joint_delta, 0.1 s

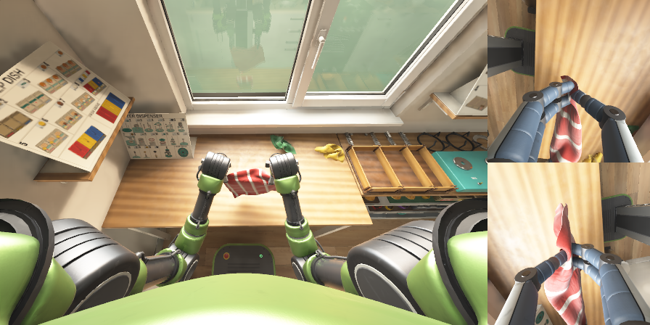R joints -19 -5 133 -16 -92 -161, 430 -133 1042, -2 0 -100, -99 11 2, 1, tips 0 -8 145, 12 8 146, -12 11 146. L joints -26 -2 131 -19 -94 -156, 429 91 1044, -2 -1 -100, 99 10 -2, 0, tips 0 11 145, 12 -1 145, -12 0 146. Torso joints 717. Base. Head 0 58. Camera 101 0 1708, 53 0 -85, 0 -100 0

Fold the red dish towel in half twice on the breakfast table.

R500500500499499500499t500529481i500476488m500478489 Lt500473484i500521488m500523487 B500500500
